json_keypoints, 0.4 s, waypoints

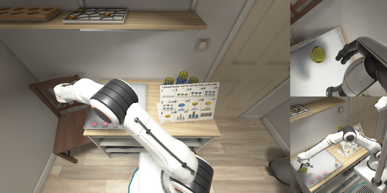R 541 494 143, 6 -43 -90, 97 25 -5, 87, tips 21 12 177, 34 120 178, 9 121 178, -14 57 94, -30 55 84. Base. Head 0 50. Camera 18 159 828, 64 0 -77, 0 -100 0
{"arm": {"points": [534.0, 545.3, 251.1, 489.7, 480.6, 145.8, 593.0, 506.9, 140.2], "thumb": [21.1, 12.5, 176.7], "index": [33.5, 120.5, 178.2], "middle": [9.0, 120.7, 178.0], "ring": [-14.2, 57.2, 93.7], "little": [-29.9, 55.2, 84.4]}, "base": [0.0, 0.0, 0.000], "head": [-0.001, 0.881]}

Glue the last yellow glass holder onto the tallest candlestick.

{"arm": {"points": [572.1, 549.8, 251.1, 518.4, 531.1, 132.6, 624.1, 513.4, 136.0], "thumb": [21.2, 12.2, 176.8], "index": [33.5, 120.7, 178.2], "middle": [8.9, 120.8, 178.0], "ring": [-14.2, 57.2, 93.6], "little": [-29.6, 55.1, 84.4]}, "base": [0.1, 0.0, 0.000]}
